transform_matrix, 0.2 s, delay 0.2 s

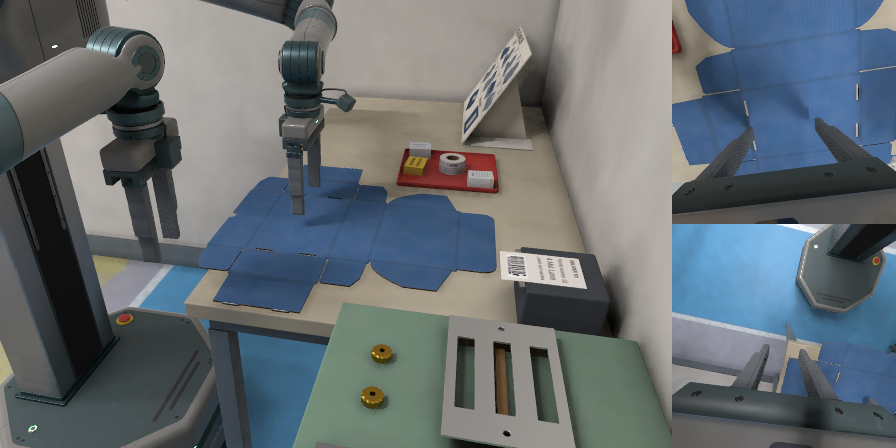R 415 -305 900, 0 0 -100, -6 100 0, 54. L 541 30 824, 0 0 -100, -1 -100 0, 112. Base. Camera 806 -909 1313, -19 85 -50, 98 21 -1
right matrix: -0.998 -0.056 -0.001 0.415 -0.056 0.998 -0.004 -0.305 0.001 -0.004 -1.000 0.900; gripper: 0.054
left matrix: 1.000 -0.009 -0.004 0.541 -0.009 -1.000 -0.003 0.030 -0.004 0.003 -1.000 0.824; gripper: 0.112
base: 0.000 0.000 0.000

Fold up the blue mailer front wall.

right matrix: -0.996 -0.085 0.024 0.410 -0.085 0.996 0.000 -0.227 -0.023 -0.002 -1.000 0.874; gripper: 0.038
left matrix: 1.000 -0.009 0.000 0.542 -0.009 -1.000 -0.005 0.035 0.000 0.005 -1.000 0.804
